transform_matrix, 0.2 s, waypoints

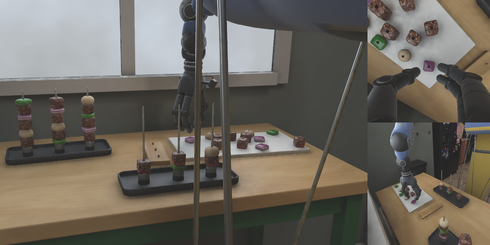R 887 -169 74, 0 0 -100, -49 87 0, 39, tips 0 -32 176, 15 30 178, -15 30 178. Camera -246 346 414, 89 -38 -26, -39 -92 2
matrix: -0.869 -0.495 -0.002 0.887 -0.495 0.869 0.004 -0.169 0.000 0.005 -1.000 0.074; gripper: 0.039; thumb: 0.000 -0.032 0.176; index: 0.015 0.030 0.178; middle: -0.015 0.030 0.178

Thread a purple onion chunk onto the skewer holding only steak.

matrix: -0.870 -0.493 0.007 0.887 -0.493 0.870 0.003 -0.168 -0.007 -0.001 -1.000 0.072; gripper: 0.040; index: 0.015 0.029 0.178
